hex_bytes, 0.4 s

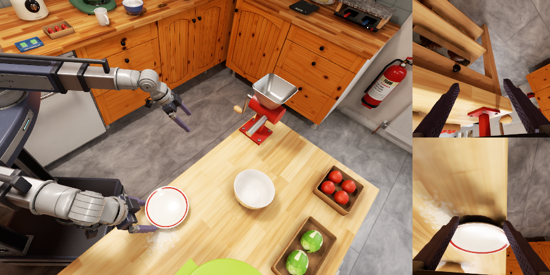R -126 724 233, 40 89 23, -50 1 86, 80. L -19 708 621, 57 82 0, 0 0 100, 80. Camera 746, 6 79 60, 100 -8 0

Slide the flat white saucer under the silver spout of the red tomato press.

4FB8A8995800800800000800800800800800800000
